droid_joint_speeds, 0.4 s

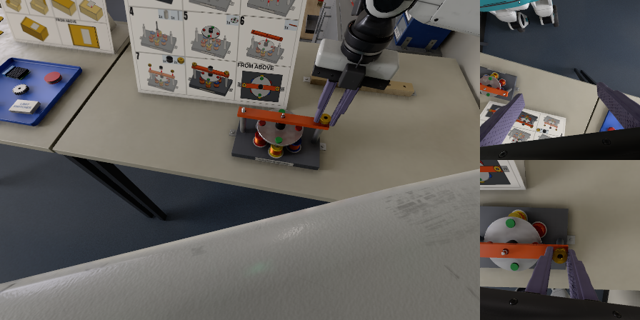R joints 84 63 -84 112 88 -92 -99, 419 -291 117, 0 0 -100, -52 -85 0, 25. L joints 144 31 -102 77 -48 116 -130, 397 190 483, 0 0 -100, 0 100 0, 128. Torso joints 406. Base. Head -14 60. Camera 135 -16 508, 49 -12 -87, -24 -97 0

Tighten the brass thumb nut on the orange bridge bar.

[-0.03, 0.00, 0.03, 0.01, -0.02, 0.00, 2.07, 1.00, 0.00, 0.01, 0.00, 0.03, 0.00, -0.01, 0.01, 0.00, 0.006, 0.000, 0.000, 0.000, 0.00, 0.00]
